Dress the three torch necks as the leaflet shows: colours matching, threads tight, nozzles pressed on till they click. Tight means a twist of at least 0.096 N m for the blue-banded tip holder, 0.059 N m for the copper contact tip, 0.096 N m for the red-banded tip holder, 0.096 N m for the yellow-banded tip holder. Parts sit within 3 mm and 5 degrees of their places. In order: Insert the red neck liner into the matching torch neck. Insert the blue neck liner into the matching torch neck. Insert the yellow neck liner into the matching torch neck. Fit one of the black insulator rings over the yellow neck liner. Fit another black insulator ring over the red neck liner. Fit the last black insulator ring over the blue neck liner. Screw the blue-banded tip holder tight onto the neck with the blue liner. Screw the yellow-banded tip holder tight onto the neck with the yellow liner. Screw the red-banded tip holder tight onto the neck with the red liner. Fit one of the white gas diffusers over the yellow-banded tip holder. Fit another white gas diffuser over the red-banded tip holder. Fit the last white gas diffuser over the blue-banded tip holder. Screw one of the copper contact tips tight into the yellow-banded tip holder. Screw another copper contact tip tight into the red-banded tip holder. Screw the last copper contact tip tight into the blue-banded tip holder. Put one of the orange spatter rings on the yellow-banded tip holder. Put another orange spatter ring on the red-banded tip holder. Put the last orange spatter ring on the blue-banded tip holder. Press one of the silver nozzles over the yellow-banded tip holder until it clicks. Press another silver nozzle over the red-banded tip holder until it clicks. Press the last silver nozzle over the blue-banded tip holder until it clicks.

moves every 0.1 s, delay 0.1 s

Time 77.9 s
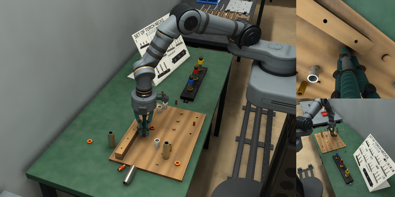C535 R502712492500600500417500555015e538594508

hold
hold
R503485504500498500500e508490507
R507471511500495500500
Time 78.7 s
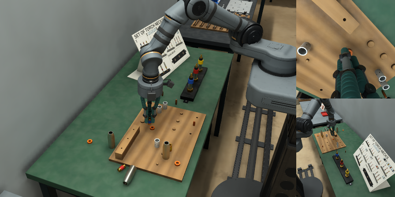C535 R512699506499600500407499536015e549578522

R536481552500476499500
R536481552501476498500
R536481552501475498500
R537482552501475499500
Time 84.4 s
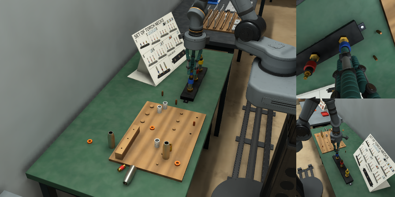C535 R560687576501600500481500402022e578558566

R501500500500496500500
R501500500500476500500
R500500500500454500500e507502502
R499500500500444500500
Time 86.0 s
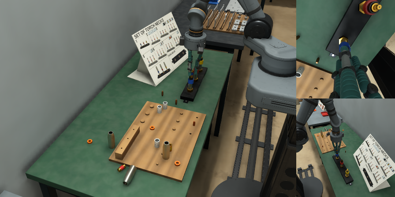C535 R560687576500600500542500591022e584560567

R500500500500443500500
R500500500500443500500
R500500500500442499500
R500500500500443499500
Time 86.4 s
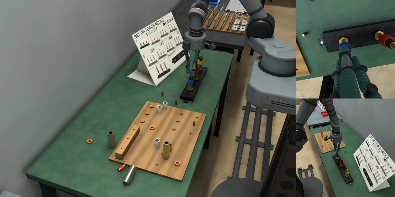C535 R560687576500600500457500590022e585560567

R500500500500443500500
R500500500500443500500
R500500500500442500500
R500500500500442500500
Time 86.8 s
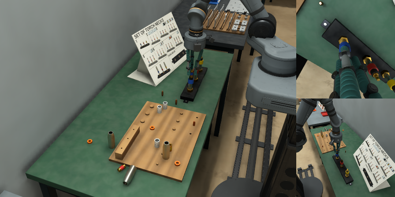C535 R560687576501600500403501525022e586561567

R500500500500443500500
R500500500500443500500
R500500500500447500478
R500500500500466500500
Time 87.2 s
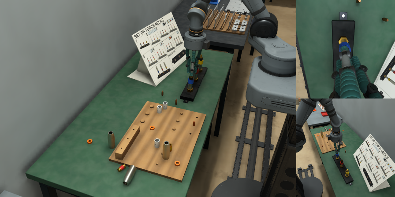C535 R560687576501600499419500442022e587561568

hold
hold
hold
hold
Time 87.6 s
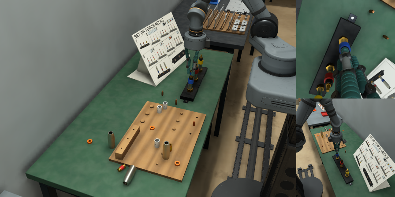C535 R560687576501600499432500427015e587561568

hold
hold
R500500500500524500500
R500500500500549500500
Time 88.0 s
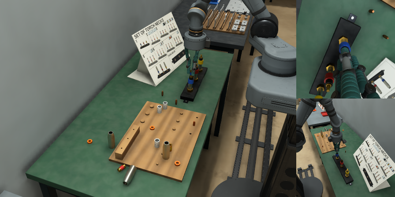C535 R560687576500600499421500438015e587561568

R500500500500557500500e501501500
R500500500500557500500
R500500500500558500500
R500500500500558500500
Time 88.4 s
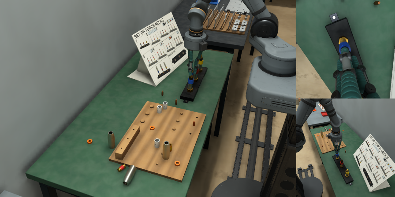C535 R560687577500600500402500521015e586561567

R500500500499557500500
R500500500499557500500
R500500500500558500500
R500500500500558500500
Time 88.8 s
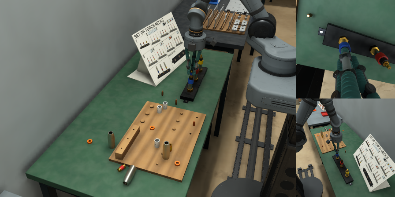C535 R560687577501600500454500589015e585561567

R500500500499557500500
R500500500499558501500
R500500500500558501500
R500500500500558500500
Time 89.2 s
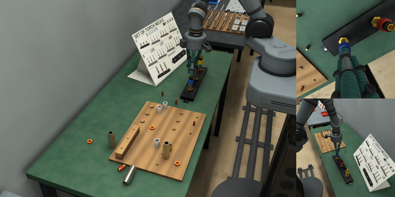C535 R560687577500600500539500592015e583560567

R500500500500557500500e500500500
R500500500500557500500
R500500500500557501500
R500500500500558501500
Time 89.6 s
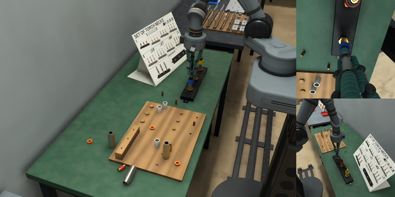C535 R560687576501600500596499530015e582560567

R500500500500558500500
R500500500500558500500
R500500500500558500500
R500500500500557500500
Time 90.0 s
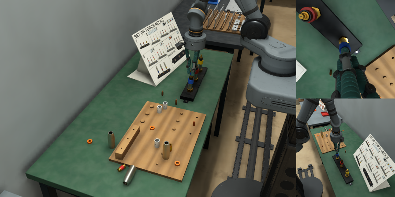C535 R560687576501600500583499444015e580559567

R500500500500557501500
R500500500500558500500
R500500500500557500500
R500500500500553500510
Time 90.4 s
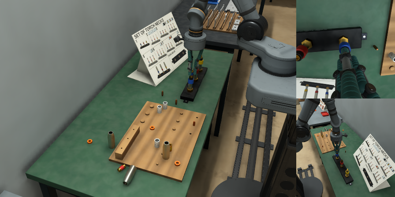C535 R560688576500600500510500401015e579558566

R500500500500533500507
R500500500500512500500
hold
R500500500500495500500
